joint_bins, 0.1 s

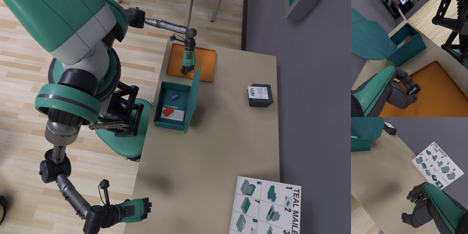R joints -20 38 57 120 73 -90 -28, 323 -492 931, 1 0 -100, 96 27 1, 38, tips 15 20 125, 21 73 125, 4 73 125, -12 74 122, -28 76 109. L joints 13 50 -9 100 87 -83 -71, 416 276 800, 0 -3 -100, -11 99 -3, 16, tips 15 -26 125, 24 -58 126, 6 -56 126, -10 -40 66, -21 -39 60. Torso joints 245. Base. Camera 419 -379 1756, -1 33 -94, 98 17 5

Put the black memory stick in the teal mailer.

128 128 128 128 128 128 128 102 128 128 128 128 128 128 128 128 128 128 128 128 128 128 128 128 128 128 128 128 128 128 1 128 125 127 128 129 127 128 129 127 128 128 128 128 128 128 128 128 128 128
